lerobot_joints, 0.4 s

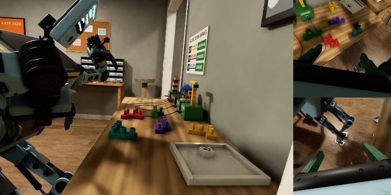R joints 106 80 -57 116 -44 103 -83, 341 -321 105, -42 51 -75, 77 63 0, 110. L joints 112 79 -11 143 -60 89 34, 317 251 264, 56 -46 -69, -64 -77 0, 110. Torso joints 280. Base. Camera 649 -733 269, -10 98 -16, 99 11 6
{"right_j1.pos": 106.2, "right_j2.pos": 79.8, "right_j3.pos": -57.4, "right_j4.pos": 115.7, "right_j5.pos": -43.9, "right_j6.pos": 103.3, "right_j7.pos": -83.3, "right_grip.pos": 100, "left_j1.pos": 111.8, "left_j2.pos": 78.7, "left_j3.pos": -11.0, "left_j4.pos": 143.2, "left_j5.pos": -60.2, "left_j6.pos": 89.1, "left_j7.pos": 34.4, "left_grip.pos": 100, "t1.pos": 279.6, "forward.pos": 0.0, "left.pos": 0.0, "turn_left.pos": 0.0}

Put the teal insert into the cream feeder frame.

{"right_j1.pos": 106.2, "right_j2.pos": 79.8, "right_j3.pos": -57.4, "right_j4.pos": 115.6, "right_j5.pos": -44.0, "right_j6.pos": 103.3, "right_j7.pos": -83.3, "right_grip.pos": 100, "left_j1.pos": 111.8, "left_j2.pos": 78.5, "left_j3.pos": -11.2, "left_j4.pos": 143.1, "left_j5.pos": -60.3, "left_j6.pos": 89.1, "left_j7.pos": 34.4, "left_grip.pos": 100, "t1.pos": 279.6, "forward.pos": -3.4, "left.pos": -37.2, "turn_left.pos": 12.2}
